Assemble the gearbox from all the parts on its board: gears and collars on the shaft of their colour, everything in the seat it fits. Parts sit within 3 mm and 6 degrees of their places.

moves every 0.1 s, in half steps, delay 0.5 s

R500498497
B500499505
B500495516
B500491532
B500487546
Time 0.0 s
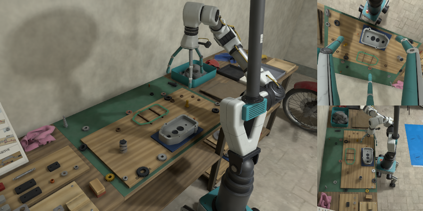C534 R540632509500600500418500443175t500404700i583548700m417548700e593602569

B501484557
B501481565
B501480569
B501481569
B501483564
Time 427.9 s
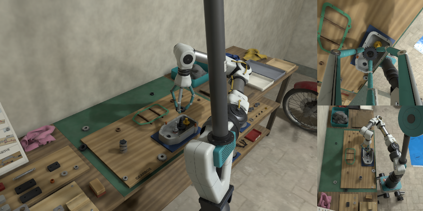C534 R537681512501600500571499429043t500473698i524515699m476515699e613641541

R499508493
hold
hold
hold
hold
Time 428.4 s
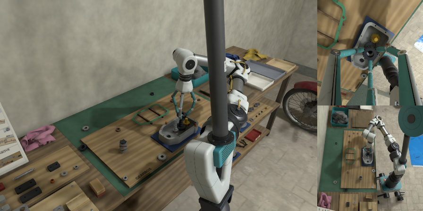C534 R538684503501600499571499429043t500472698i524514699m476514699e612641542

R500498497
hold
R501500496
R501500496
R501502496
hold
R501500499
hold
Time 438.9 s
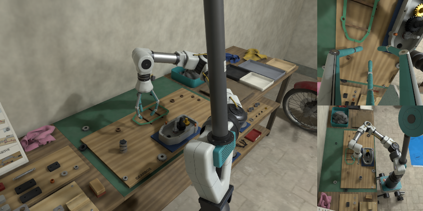C534 R488686503502600499550499414054t500467700i529517699m471517700e564633543

R381508497500516503500
R384508500501516501500m501499500
R385506502503518503500
R388506502503518503500m501500500
R388510499501516504500
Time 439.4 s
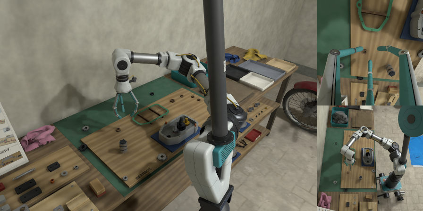C534 R462688504501600500538499408052t500468700i528516699m472516700e543631536

R393526497501514504500
R402548496
R417562499501506501500
R435566500
R449558500
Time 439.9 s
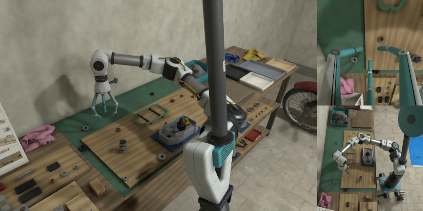C534 R437690505501600499526499404051t500468700i528516699m472516700e523632523

R460546500
R472534500
R480524500
R489516500
R494510497
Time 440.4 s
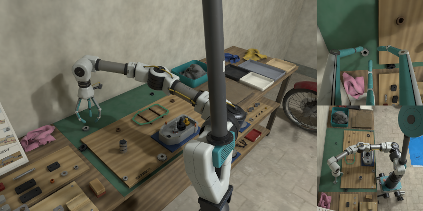C534 R418698505501600499520499402051t500468700i528516699m473516700e506637507

R499504496
hold
hold
hold
hold
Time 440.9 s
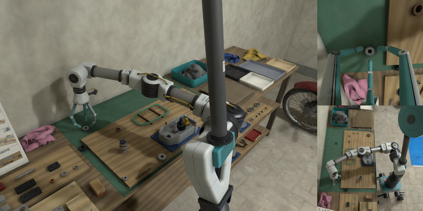C534 R410707506500600499520499402051t500468700i528516699m473516700e500642498

hold
R506498497
hold
hold
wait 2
R503498494
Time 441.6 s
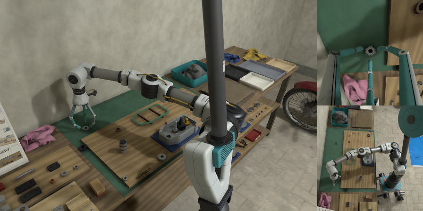C534 R410709506500600500520500402051t500468700i528516699m473516700e500643498

R503500494
R503504494
R503508494
R503510494
R503512494503500500500
R503512497
R503512497
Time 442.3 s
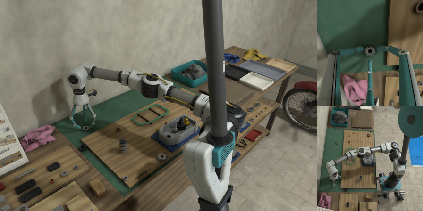C534 R410709506500600500520500402051t500468700i528516699m473516700e500643499

R503512497
R503512497
R503510497
R503506497
hold
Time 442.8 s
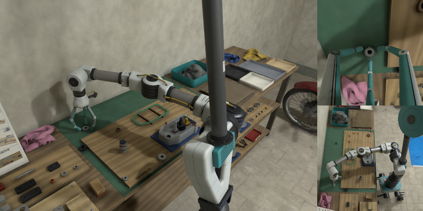C534 R410712505500600501520501402051t500468700i528516699m473516700e500644499

hold
hold
Rt500506500i496498500m505497500
hold
Rt500506500i496498500m505497500
